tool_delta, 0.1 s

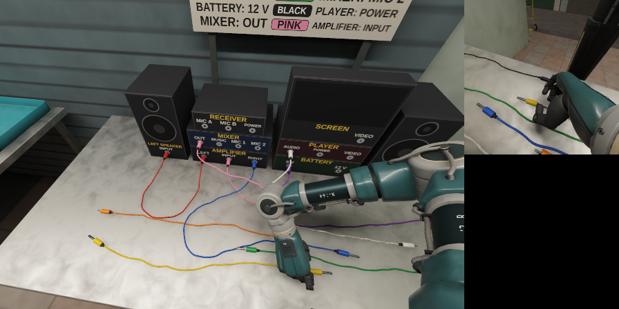R 206 616 148, 53 85 -4, -8 0 -100, 13, tips 17 27 106, 17 67 108, 7 43 74, -10 40 66, -22 39 59. Base. Camera 653, 0 74 67, 100 0 0

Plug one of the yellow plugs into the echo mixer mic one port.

R501500521499500501499t499500500i500500500m500500500r500500499l500500500
